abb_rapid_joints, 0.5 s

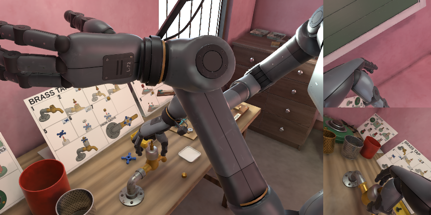R joints 22 32 -51 105 6 -72 60, 550 -76 128, 0 1 -100, 100 4 0, 59, tips 17 9 124, 27 84 125, 6 85 125, -13 40 63. L joints 26 13 -8 123 -33 -60 128, 621 245 625, 93 -33 17, -33 -94 -2, 96, tips 17 13 122, 29 -106 123, 6 -107 125, -18 -107 121. Torso joints 784. Base. Camera 408 544 721, 14 -82 -55, -98 -17 0
T_ROB_R: MoveAbsJ [22.2,31.7,-50.7,105.4,6.0,-72.1,59.5], vmax, fine, tool0;
T_ROB_R: g_MoveTo 59.4;
T_ROB_R: Set_thumb [17.3,8.7,123.8];
T_ROB_R: Set_index [27.0,84.3,124.8];
T_ROB_R: Set_middle [5.6,84.9,124.7];
T_ROB_R: Set_ring [-13.2,40.2,62.8];
T_ROB_L: MoveAbsJ [25.7,13.2,-7.8,122.8,-33.2,-60.0,127.9], vmax, fine, tool0;
T_ROB_L: g_MoveTo 96.0;
T_ROB_L: Set_thumb [16.9,12.6,122.0];
T_ROB_L: Set_index [29.1,-106.0,123.5];
T_ROB_L: Set_middle [5.6,-106.9,124.6];
T_ROB_L: Set_ring [-18.0,-107.0,121.0];
Set_torso [783.9];
Set_base [0.0,0.0,0.0];

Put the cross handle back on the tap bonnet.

T_ROB_R: MoveAbsJ [22.9,32.1,-49.5,107.9,7.3,-74.8,58.7], vmax, fine, tool0;
T_ROB_R: g_MoveTo 60.3;
T_ROB_R: Set_thumb [17.4,8.4,123.7];
T_ROB_R: Set_index [27.0,85.1,124.8];
T_ROB_R: Set_middle [5.6,85.6,124.5];
T_ROB_R: Set_ring [-13.2,40.1,66.6];
Set_base [0.0,-0.1,0.0];
